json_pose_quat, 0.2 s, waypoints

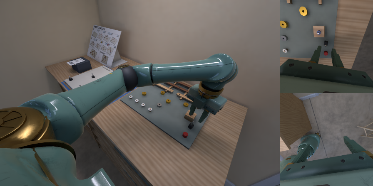R 381 -469 1098, 0 0 -100, 0 -100 0, 110. L 537 99 942, 0 0 -100, -20 -98 0, 34. Base. Camera 159 58 1310, 56 53 -63, 69 -73 0
{"right": {"position": [0.381, -0.469, 1.098], "rotation": [0.000, -1.000, 0.000, 0.000], "gripper": 0.110}, "left": {"position": [0.537, 0.099, 0.942], "rotation": [0.002, -0.995, 0.099, 0.000], "gripper": 0.034}, "base": [0.000, 0.000, 0.000]}

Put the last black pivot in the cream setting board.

{"left": {"position": [0.537, 0.102, 0.920]}}
